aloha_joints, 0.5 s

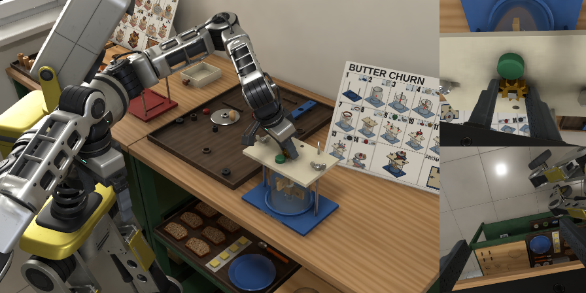R joints 117 56 -70 130 -49 111 -162, 249 -199 331, 0 0 -100, -91 41 0, 110. L joints 110 44 -109 106 80 -89 109, 487 241 183, 27 29 -92, -75 67 0, 33. Torso joints 435. Base. Camera 756 -806 970, -33 75 -58, 93 35 -7
[1.920, 0.763, -1.897, 1.845, 1.403, -1.552, 1.900, 0.30, 2.041, 0.986, -1.214, 2.266, -0.848, 1.931, -2.825, 1.00, 0.435, 0.000, 0.000, 0.000]

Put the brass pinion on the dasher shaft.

[1.910, 0.754, -1.899, 1.823, 1.401, -1.547, 1.888, 0.25, 2.039, 0.984, -1.215, 2.263, -0.851, 1.932, -2.827, 1.00, 0.435, 0.000, 0.000, 0.000]
